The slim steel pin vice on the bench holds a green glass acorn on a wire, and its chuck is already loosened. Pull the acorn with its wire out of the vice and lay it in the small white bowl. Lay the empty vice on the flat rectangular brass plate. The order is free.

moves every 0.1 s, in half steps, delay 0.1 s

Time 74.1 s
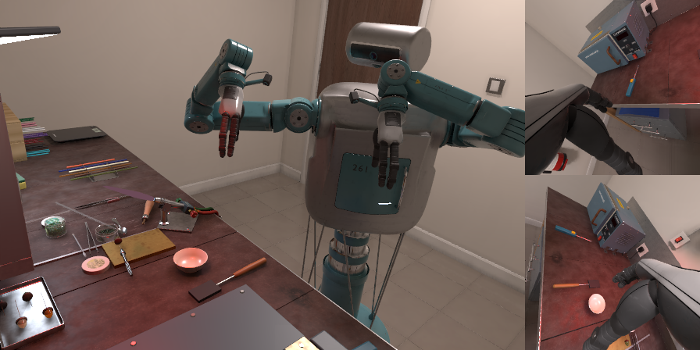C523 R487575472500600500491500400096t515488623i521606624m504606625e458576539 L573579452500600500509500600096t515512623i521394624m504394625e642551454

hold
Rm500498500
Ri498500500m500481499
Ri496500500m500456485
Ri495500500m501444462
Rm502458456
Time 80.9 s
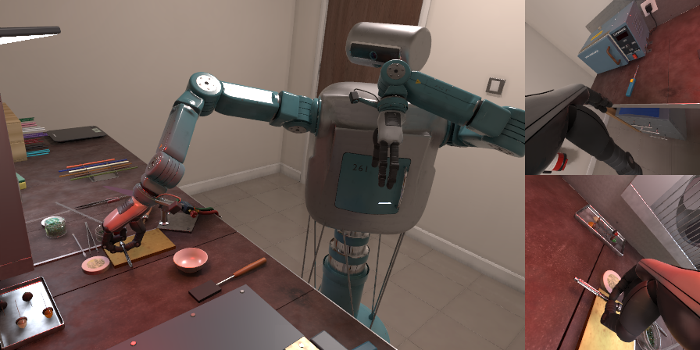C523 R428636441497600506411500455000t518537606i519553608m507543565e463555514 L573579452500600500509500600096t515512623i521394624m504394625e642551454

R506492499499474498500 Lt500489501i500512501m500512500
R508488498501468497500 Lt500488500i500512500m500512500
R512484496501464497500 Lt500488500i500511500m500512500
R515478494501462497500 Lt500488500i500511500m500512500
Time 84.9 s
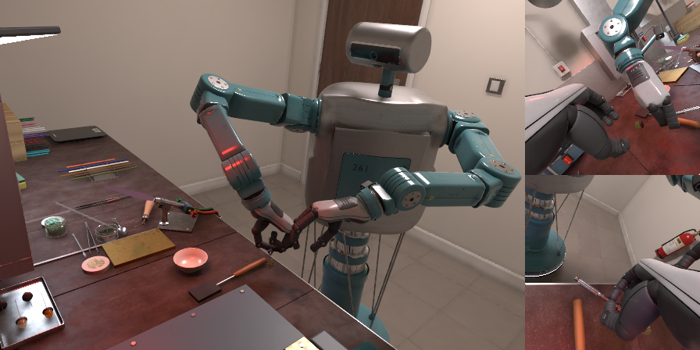C523 R516629438486599499599514501000t519537606i519553607m507544563e473553495 L529611419454589502586544524035t515478624i521428625m504428626e634585455

R504500498500488500500 L464544501495508503500e454512516
L477532508e473504510
L491514505e491498505
L496504502e498500501
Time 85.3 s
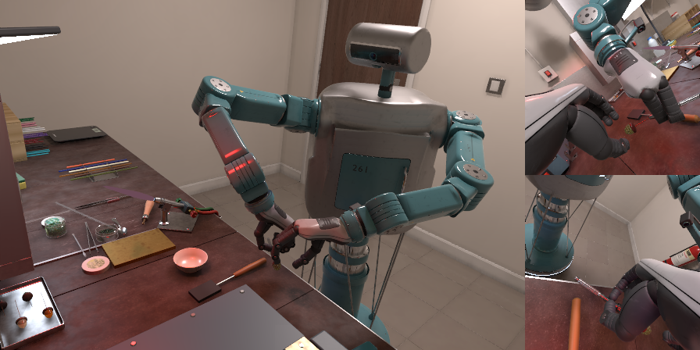C523 R516629438486599498599514509000t519537606i519553607m507544563e474553494 L522619419452588502587546518035t515478624i521428625m504428626e627586457

hold
R500500500
hold
hold
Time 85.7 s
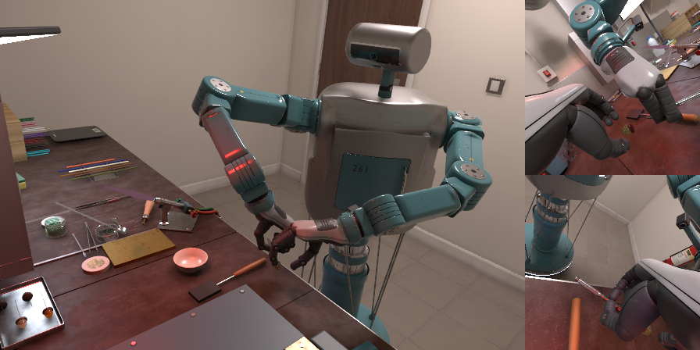C523 R516629438486599498599514509000t519537606i519553607m507544563e473553494 L522620419452588502587546518035t515478624i521428625m504428626e627586457

hold
hold
L494508506
L488516511
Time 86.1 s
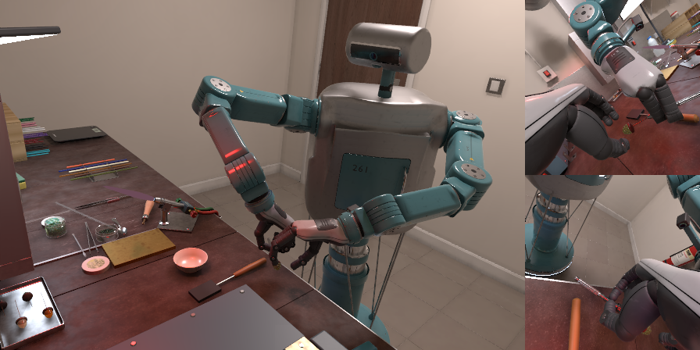C523 R516629438486599498599514509000t519537606i519553607m507544563e473553494 L522620419452588502587546518035t515478624i521428625m504428626e627586457

L483518514
L484516513
L491512509
hold
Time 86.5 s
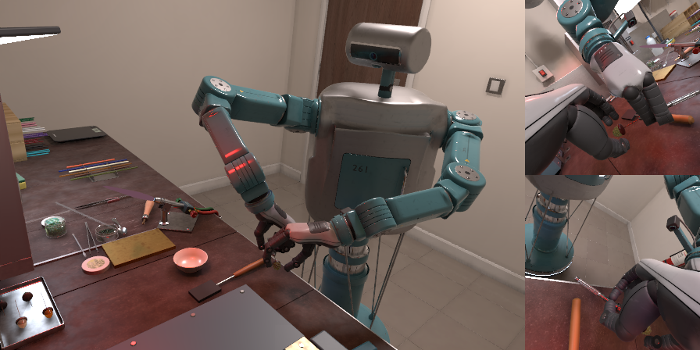C523 R516629438486599498599514509000t519537606i519553607m507544563e473553494 L519624422452588502587546518035t515478624i521428625m504428626e625588459

Rt500505499
hold
Lt500498500i500502500m500504499
L499500498t500496500i500504500m500506499
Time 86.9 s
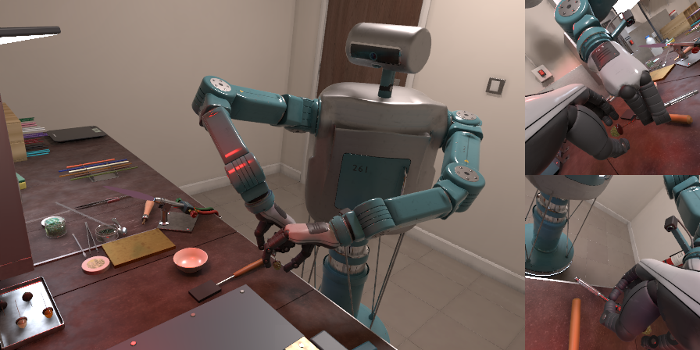C523 R516629438486599498599514509000t518537606i519553608m507544563e473553494 L518624422452588502587546518034t515478624i521428625m504429626e624588459

L499502498
L498502501t500496500i500504500m500505500
Lt500497500i500504500m500504500
Lt500497500i500504500m500504500
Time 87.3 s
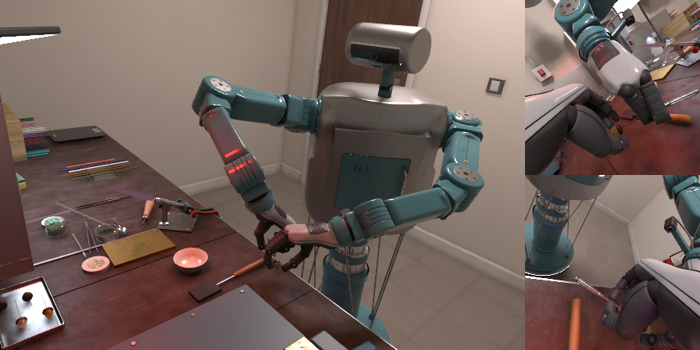C523 R516629438486599498599514509000t518537606i519553608m507544563e473553494 L518624422452588502587546518024t516473624i521433625m504436625e624589459

Lt500497500i500504500m500504500
Lt500497500i500504500m500504500
Lt499496500i500504500m500504500
Li500504500m500504500
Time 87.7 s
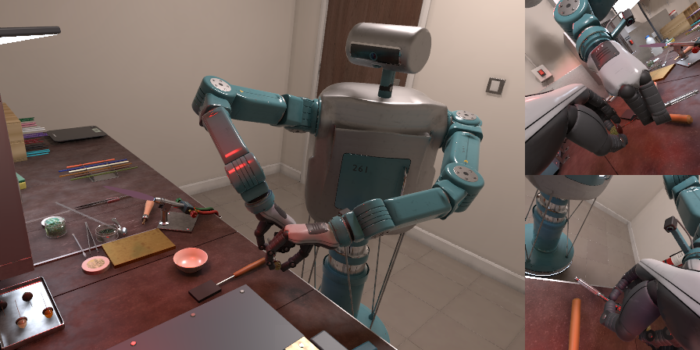C523 R516629438486599498599514509000t518537606i519553608m507544563e473553494 L518624422452588502587546518017t516470624i521438625m504440625e624589459

Lt500496500i500504500m500504500
Lt500499500i500501500m499500500
Lt501495499i500502499m500500499
Lt501491497i500504498m500502498
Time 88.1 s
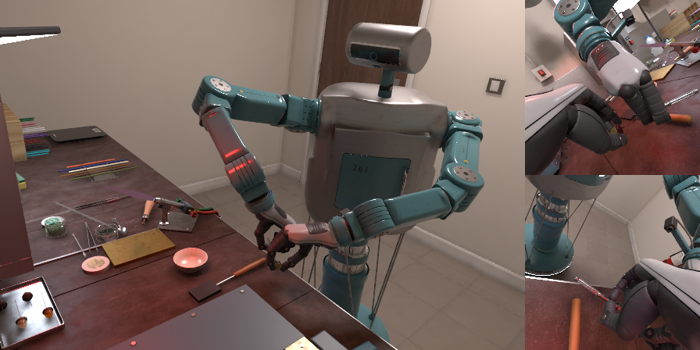C523 R516629438486599498599514509000t518537606i519553608m507544563e473553494 L518624422452588502587546518014t515470625i521440626m504441626e624589459

R500500504 L501500493t501489497i500506498
R499500510 L502500487t501491497m500503499
R498500513 L501498486t500491498i499507498m500504499
R499502514 L502498483
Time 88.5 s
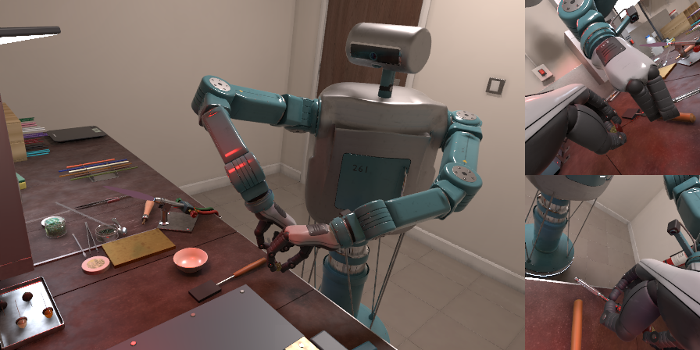C523 R516629440486599498599514508000t518537607i519553608m507544563e473553496 L519624420452588502587546518012t516468624i521440625m504441625e622589460

R498502522 L502498478e481488506
R497502524 L502498478e479486507
R498502517 Le485490506
hold
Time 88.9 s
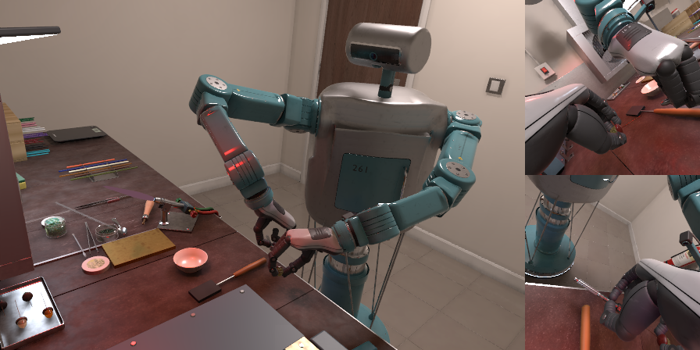C523 R516630444486599498599514509000t518537607i519553608m507544563e471553499 L519623416452588502587546518012t515468624i521440625m504442625e619586461

L501500497
hold
L500500500
hold
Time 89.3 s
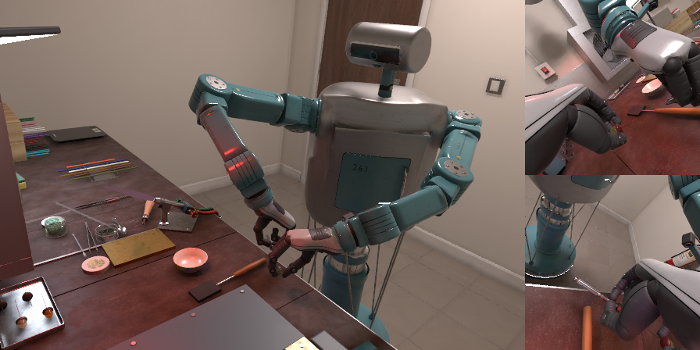C523 R516630444486599498599514509000t518537607i519553608m507544563e470553499 L519624416452588502587546518012t515468624i521440625m504442625e618586461

hold
R497498499500508500500
R496498500500518500500
R494498501499526498500
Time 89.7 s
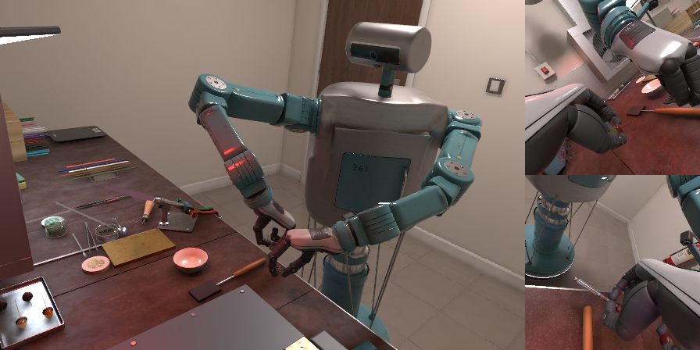C523 R515630444486599499599514502000t518537607i519553608m507544563e470553500 L519624416452588502587546518012t515468624i521440625m504442625e618586461

R491498500501534497500
R487496500501538497500
R482494501501538497500
R479494503499536498500
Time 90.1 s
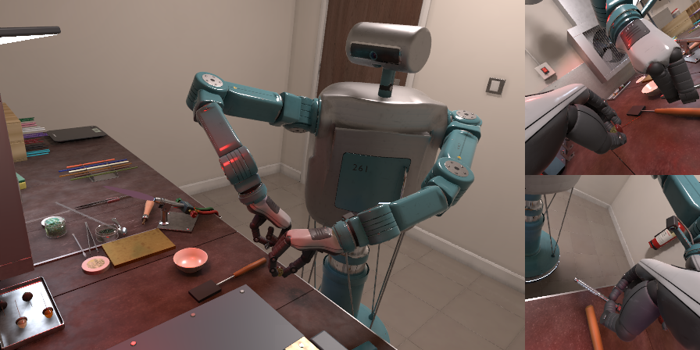C523 R513629444488599502597512480000t518537607i519553608m507544563e468553504 L519624416452588502587546518012t515468624i521440625m504442625e618586461

R476494502499536498500
R473492501499538498500
R469492501499538498500
R465492503499538498500 L499502503503494496500
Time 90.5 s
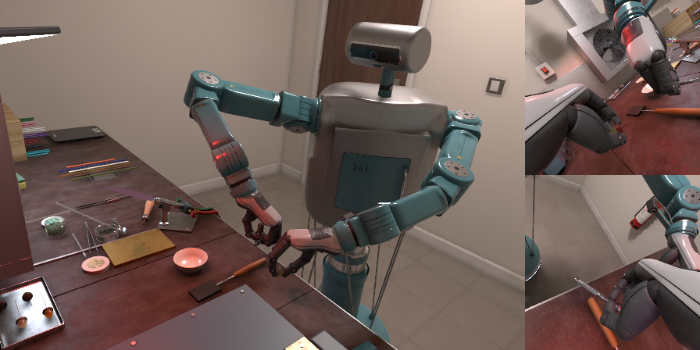C523 R508628445490599505588511453000t518537607i519553608m507544563e464553512 L519624416452588502587546518012t515468624i521440625m504442625e618586461

R461492503499538498500 L499508507505486493500
R459492504499538498500 L499512512507478487500
R459494504499538498500 L501516515511474483500
R456494503499536498500 L502518517513470482500e504456491
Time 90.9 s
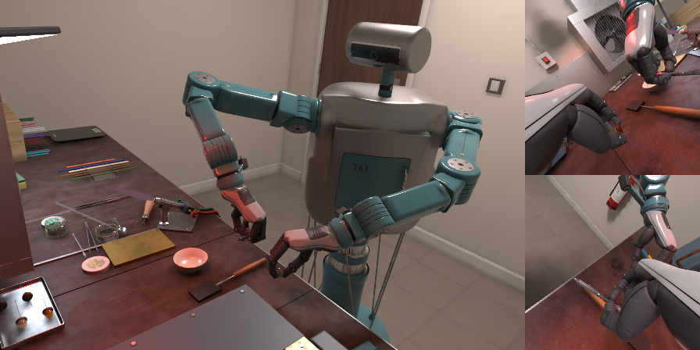C523 R498626446494600506569509428000t518537607i519553608m507544563e461556523 L519626418460592500587537533012t515468624i521440625m504442625e622581458

R456496503499536498500 L501520518514468483500e495462496
R456498503499538498500 L501520518514468483500e488472502
R456498503499538498500 L500518516513470482500e480484509
R455498504497538499500 L500518513513468482500e477498512
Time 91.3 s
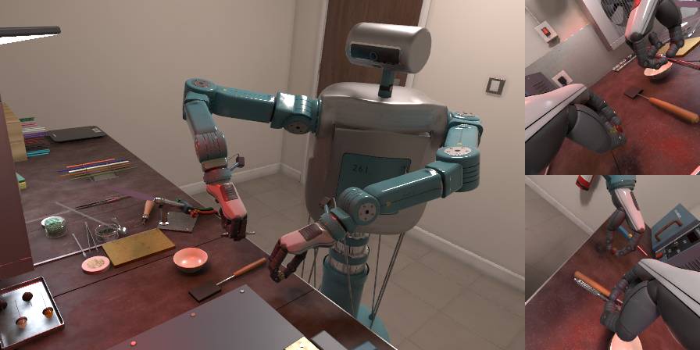C523 R490625446498600507550507413000t518537607i519553608m507544563e459561529 L520630421471596501582524553012t515468624i521440625m504442625e621576458

R455500504498538501500 L499520512511470483500e476512515
R456502503500538500500 L500528509508480489500e483524511
R456502503497538499500 L501532506e493530508
R456502503497538499500 L502526504e497528504
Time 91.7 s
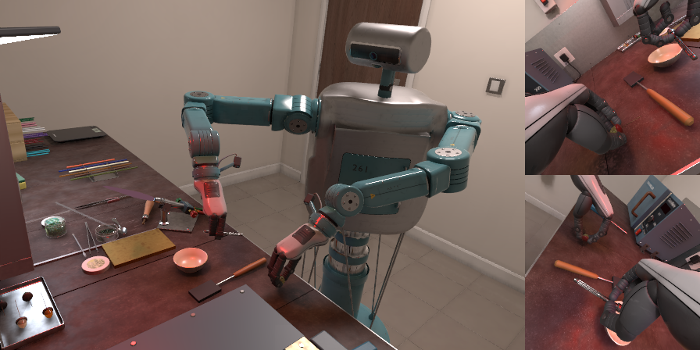C523 R481625447500600506523506403000t518537607i519553608m507544563e458570537 L520636424480598504573512567012t515468624i521440625m504442625e616578461

R456500503498536501500 L501518502499500498500e498522505
R456502503498536501500 L500510500
R457502505498538501500
R457500505498538501500 Lt500490497i500506498
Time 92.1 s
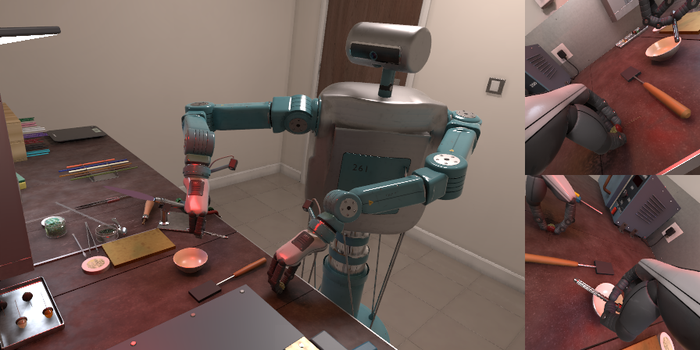C523 R470626448502600503492504400000t518537607i519553608m507544563e459580542 L521639424481598503573512567012t515468624i521440625m504442625e616583462

R456500503498538501500 L500500500
R456502503498538501500t499505498i502493495
R457502505498538501500
R457502505498538501500
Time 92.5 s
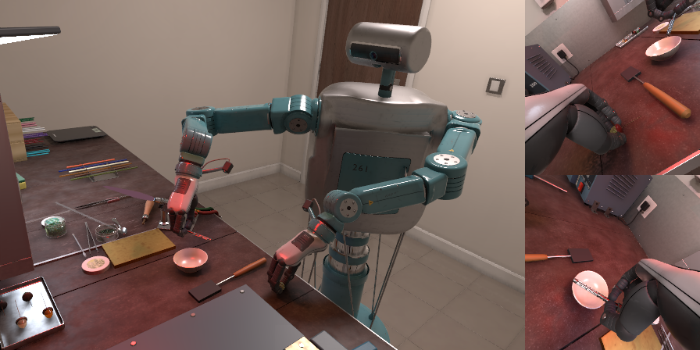C523 R462626449503600502468503405000t518537607i520553608m506544563e459583543 L521639424481598503573512567012t515468624i521440625m504442625e616583462

R456502503496538502500
R458504502498536501500
R461504503498536501500
R463504504496538502500
